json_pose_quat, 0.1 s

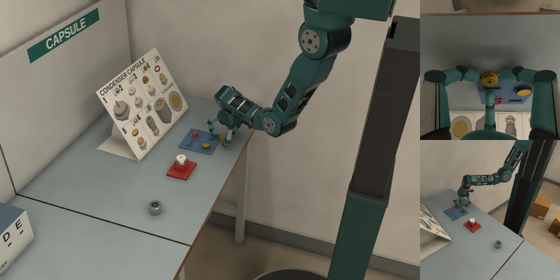R 454 -245 11, 29 0 -96, 45 88 14, 41, tips 0 -29 136, 25 14 136, -25 14 136. Base. Camera -87 1129 1056, 32 -75 -58, -92 -40 0
{"arm": {"position": [0.454, -0.245, 0.011], "rotation": [0.142, 0.240, 0.960, 0.037], "gripper": 0.041, "thumb": [0.000, -0.029, 0.136], "index": [0.025, 0.014, 0.136], "middle": [-0.025, 0.014, 0.136]}, "base": [0.000, 0.000, 0.000]}

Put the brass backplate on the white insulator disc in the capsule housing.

{"arm": {"position": [0.456, -0.244, 0.006], "rotation": [0.143, 0.240, 0.960, 0.036], "gripper": 0.043, "index": [0.025, 0.015, 0.136], "middle": [-0.025, 0.015, 0.136]}}
